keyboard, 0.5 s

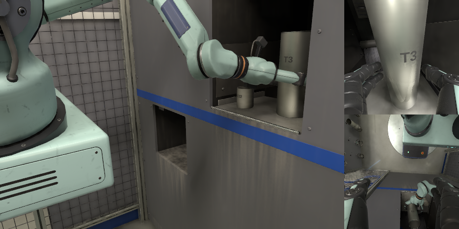R 59 -196 424, 0 100 0, -51 0 86, 152, tips 0 -92 177, 15 90 178, -15 90 178. L 332 124 730, 90 26 34, 35 0 -94, 100, tips 0 63 177, 15 -60 178, -15 -59 178. Camera 559, -1 28 96, 100 5 0

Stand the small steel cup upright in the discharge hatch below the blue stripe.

L> a18 s6 q3 z4 thumb 0 -1 0
